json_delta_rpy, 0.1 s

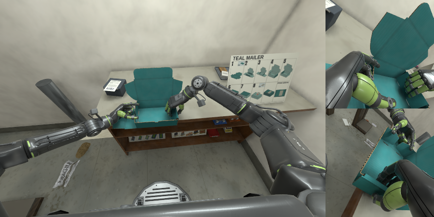R 486 -99 855, -1 0 -100, -1 100 0, 21, tips 15 31 123, 21 66 125, 4 67 125, -13 66 121, -28 65 109. L 500 112 884, 1 -98 -17, -100 -1 -1, 55, tips 20 1 125, 17 -94 126, 6 -44 73, -10 -40 65, -21 -40 58. Base. Head -4 49. Camera 100 -5 1351, 66 -5 -75, -7 -100 0

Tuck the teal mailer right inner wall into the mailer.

{"right": {"position": {"x": -0.4, "y": -0.9, "z": -0.1}, "rotation": {"roll": 0.2, "pitch": -0.2, "yaw": 0.0}, "grip": 0.02, "thumb": {"thumb_x": 0.1, "thumb_y": 2.0, "thumb_z": -0.8}, "index": {"index_x": -0.4, "index_y": -1.5, "index_z": -0.1}, "middle": {"middle_x": 0.0, "middle_y": -2.1, "middle_z": -0.3}, "little": {"little_x": 0.0, "little_y": -1.0, "little_z": 0.0}}, "left": {"grip": 0.60}}
